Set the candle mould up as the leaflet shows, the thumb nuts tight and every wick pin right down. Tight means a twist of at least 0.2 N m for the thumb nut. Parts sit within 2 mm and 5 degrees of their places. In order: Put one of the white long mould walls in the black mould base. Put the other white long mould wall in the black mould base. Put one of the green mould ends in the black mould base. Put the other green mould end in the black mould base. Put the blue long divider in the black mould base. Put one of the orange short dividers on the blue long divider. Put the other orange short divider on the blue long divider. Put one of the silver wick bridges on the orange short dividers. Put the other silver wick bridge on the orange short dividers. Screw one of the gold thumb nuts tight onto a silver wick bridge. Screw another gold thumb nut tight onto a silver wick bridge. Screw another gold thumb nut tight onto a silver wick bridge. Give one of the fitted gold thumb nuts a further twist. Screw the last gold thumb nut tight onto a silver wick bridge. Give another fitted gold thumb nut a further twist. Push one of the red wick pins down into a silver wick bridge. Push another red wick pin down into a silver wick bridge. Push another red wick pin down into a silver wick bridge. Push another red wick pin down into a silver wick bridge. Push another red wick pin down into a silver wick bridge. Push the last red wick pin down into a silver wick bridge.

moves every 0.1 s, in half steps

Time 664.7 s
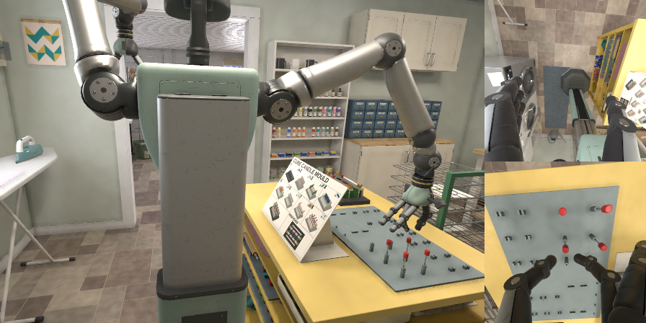C516 R646613470499600500403499476026t500477645i523602629m500521647r477602629e599474472 L386498552500600501598500522126t500576645i523426647m500426647r477426647e376437474

hold
hold
R497502497
R497504497
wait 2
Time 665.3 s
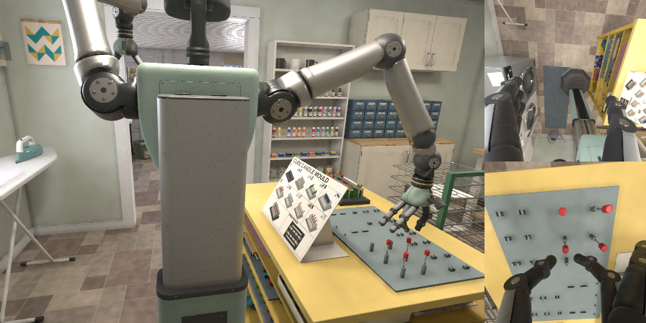C516 R646613470499600500403499476026t500477645i523602629m500521647r477602629e599474472 L386498552500600501598500522126t500576645i523426647m500426647r477426647e376437474

hold
R497518497
R496534499
R496544499
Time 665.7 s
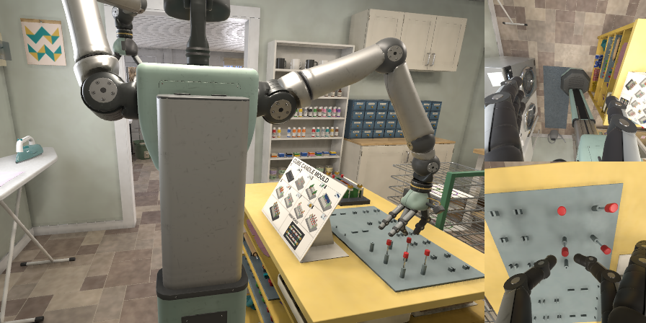C516 R646618470498600500403498476027t500477645i523602629m500521647r477602629e600477472 L386498552500600501598500522126t500576645i523426647m500426647r477426647e376437474

R497542499
R497534499
R496522495
hold
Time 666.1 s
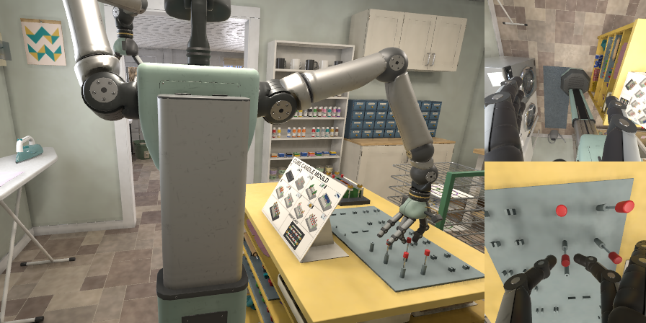C516 R646625470498600500403498476027t500477645i523602629m500521647r477602629e603483473 L386498552500600501598500522126t500576645i523426647m500426647r477426647e376437474

R497502497
R497500497
hold
Rt500502500m500498500
Rt500505500m500494500
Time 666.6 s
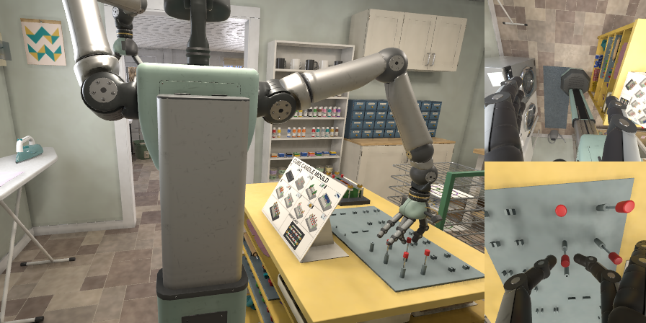C516 R646625470499600500403499476026t500477645i523602629m500521647r477602629e603484473 L386498552500600501598500522126t500576645i523426647m500426647r477426647e376437474

hold
Rt500505500m500494500
Rt500505500m500494500
Rt500505500m500494500
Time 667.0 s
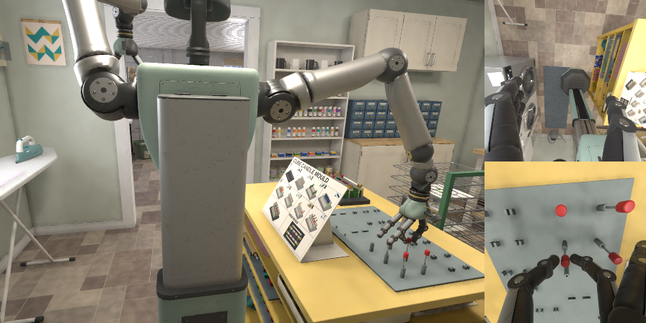C516 R646625470499600500403499476014t500482645i523602629m500514647r477602629e603484473 L386498552500600501598500522126t500576645i523426647m500426647r477426647e376437474

Rt500505500m500494500
Rt500501500m500497499
Rt500504498i500499501m500492496r500498502
Rt500508496i500496504m500486493r500496504
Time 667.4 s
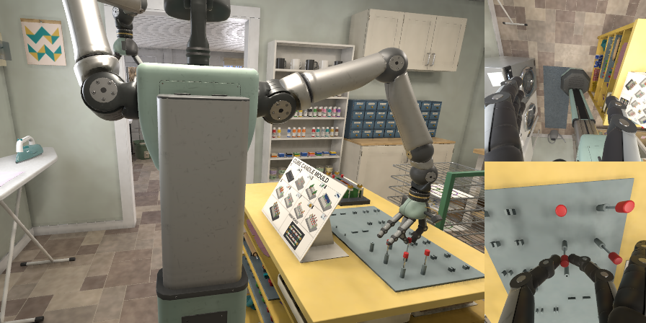C516 R646625470499600500403499476010t500484645i523602630m500512647r477602630e603484473 L386498552500600501598500522126t500576645i523426647m500426647r477426647e376437474

Rt500511495i500492506m500483492r500494505
Ri500492506m500485493r500494505
Ri500494505m500484493r500494505
Ri500493504r500494505
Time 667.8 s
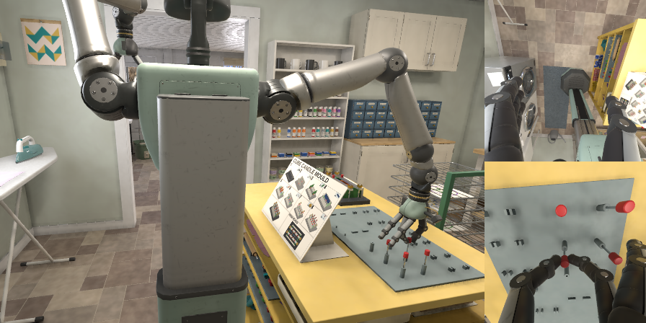C516 R646625470499600500403499476008t500485644i523594636m500511646r477595635e603484473 L386498552500600501598500522126t500576645i523426647m500426647r477426647e376437474

Ri500493504r500493505
Ri500493504
R497498497i500493504
R497484497i500493504r500496502
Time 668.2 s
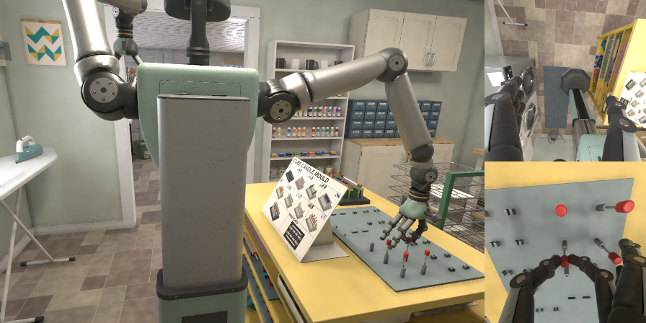C516 R646624470498600500403499476008t500485644i523585641m500511646r477589640e603484473 L386498552500600501598500522126t500576645i523426647m500426647r477426647e376437474

R497466497i500493504r500496502
R499446496i500494503r500495503
R496436495r500495503
R497442497
